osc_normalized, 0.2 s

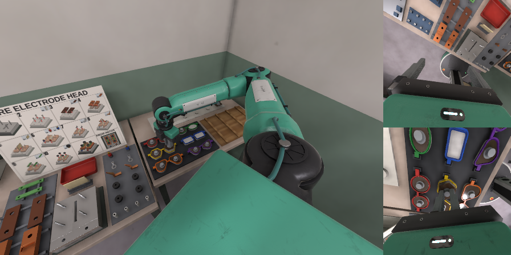R 457 -305 52, 0 0 -100, -100 -3 0, 14. L 478 249 291, 0 0 -100, 0 -100 0, 110. Base. Head -49 45. Camera 108 -62 582, 45 -53 -71, -76 -65 0

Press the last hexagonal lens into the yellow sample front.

[0.000, 0.000, 0.000, 0.000, 0.000, 0.000, 1.00, -0.001, -0.002, 0.001, 0.000, 0.000, 0.000, -1.00, 0.000, 0.000, 0.000, 0.000, 0.000]
